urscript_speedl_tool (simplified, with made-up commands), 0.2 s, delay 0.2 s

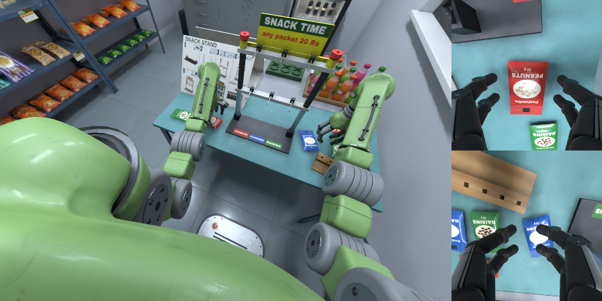R 449 547 389, -1 100 0, -97 -1 23, 30, tips 19 -23 147, 18 23 146, -18 23 146, -18 -22 147. L -67 604 565, 0 100 0, -53 0 -85, 94, tips 18 55 146, 18 -55 147, -18 -54 147, -18 55 146. Base. Camera 647, 0 86 51, 100 0 0

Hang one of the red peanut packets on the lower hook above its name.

right: speedl(in_tool([0.000, 0.000, 0.000, 0.00, 0.00, 0.00]), a=5)
right: rq_move(194)
right: set_thumb([0.000, 0.000, 0.000])
right: set_index([0.000, 0.000, 0.000])
right: set_middle([0.000, 0.000, 0.000])
right: set_ring([0.000, 0.000, 0.000])
left: speedl(in_tool([-0.007, 0.000, 0.027, -0.05, 0.02, 0.00]), a=5)
left: rq_move(65)
left: set_thumb([0.000, 0.000, 0.000])
left: set_index([0.000, 0.000, 0.000])
left: set_middle([0.000, 0.000, 0.000])
left: set_ring([0.000, 0.000, 0.000])
set_base([0.000, 0.000, 0.00])
